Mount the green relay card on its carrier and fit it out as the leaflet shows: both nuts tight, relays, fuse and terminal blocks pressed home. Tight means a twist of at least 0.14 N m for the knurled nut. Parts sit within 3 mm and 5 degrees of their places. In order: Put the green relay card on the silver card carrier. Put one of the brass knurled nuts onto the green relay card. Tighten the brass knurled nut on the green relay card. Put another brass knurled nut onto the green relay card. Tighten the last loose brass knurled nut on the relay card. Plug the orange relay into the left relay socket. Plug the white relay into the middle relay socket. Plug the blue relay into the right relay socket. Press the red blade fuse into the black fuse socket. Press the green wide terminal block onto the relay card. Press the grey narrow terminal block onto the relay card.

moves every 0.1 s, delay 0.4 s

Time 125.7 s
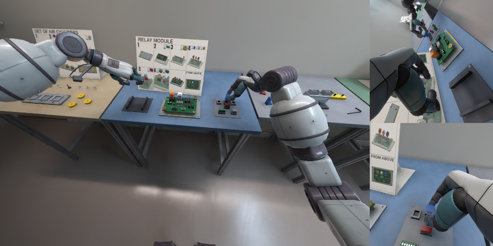C551 R562608388454588508518500598010t521535652i523577654m509554586e621619266 L434591391508587549400506505017t525468633i525415635m509446592e344552276

R443496499
R442500498
R442500498m500501498
R442500498
R443501498500499501500
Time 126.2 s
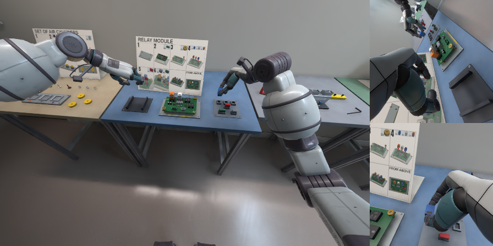C551 R543599387454588508518500598010t521535653i523577654m509554581e613618276 L434591391508587549400506505017t525468633i525415635m509446592e344552276

R448501498
R456503498
R470507499
R483511499
R493509499
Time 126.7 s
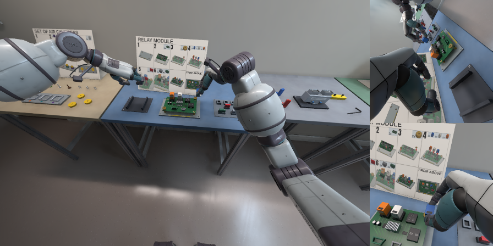C551 R512599386453588508517500599011t521535653i523577654m509555579e596621286 L434591391508587549400506505017t525468633i525415635m509446592e344552276

Re502500499
hold
hold
hold
R501501502496501501500
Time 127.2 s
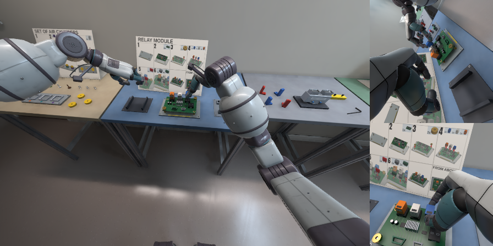C551 R505602386453588508517500599011t521535653i523577654m509555579e590623286 L434591391508587549400506505017t525468633i525415635m509446592e344552276

R501501504492502501500
R500501503493501501500
R500502502
R500503500
R501503500
R501503500
